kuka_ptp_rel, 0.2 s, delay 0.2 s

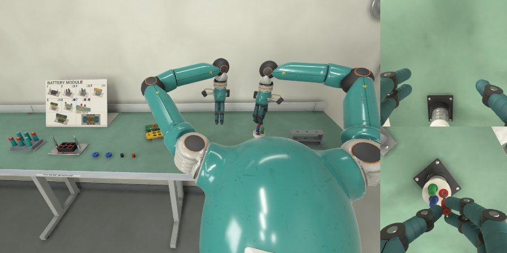R joints 135 50 -83 97 -64 90 107, 461 -28 164, -3 3 -100, -85 52 4, 1, tips 0 -10 145, 12 10 146, -12 8 147. L joints 130 70 -78 105 -67 96 66, 469 159 177, 0 0 -100, 100 1 0, 85, tips 0 52 146, 12 -50 146, -12 -50 146. Torso joints 390. Camera -411 143 645, 84 16 -51, 15 -99 -5

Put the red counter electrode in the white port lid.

R: PTP_REL {A1 -0.75, A2 0.00, A3 -0.37, A4 0.68, A5 -0.73, A6 -0.88, A7 0.26}
R: GRIP(0.1)
L: GRIP(85.3)
